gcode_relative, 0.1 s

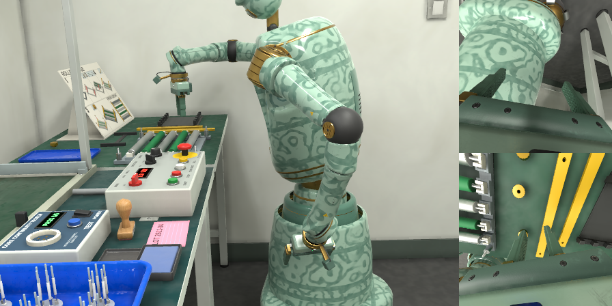R 538 -187 842, 0 1 -100, 55 -83 -1, 33. L 28 258 485, 23 -59 -77, 93 37 -1, 110. Base. Camera -80 1602 1165, 23 -94 -25, -97 -22 -4

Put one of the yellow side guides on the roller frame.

T1 G91 G1 X6.1 Y-21.8 Z-0.1 A0.0 B-0.2 C-5.7 S33.4
